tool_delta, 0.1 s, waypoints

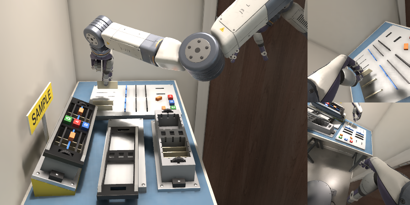R 360 333 1071, 9 98 -18, -97 13 20, 96, tips 15 -12 123, 21 106 124, 4 106 125, -13 107 122, -28 104 102. L -162 384 959, -9 100 0, 6 0 -100, 0, tips 15 -41 124, 24 -54 126, 6 -54 125, -10 -42 56, -22 -42 51. Base. Camera 470, 0 44 90, 100 -1 0

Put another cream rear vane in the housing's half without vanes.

R500501501500500501500 L504504499500500500500t501487495i498507497m499505498r500500500l501501501 B500500500
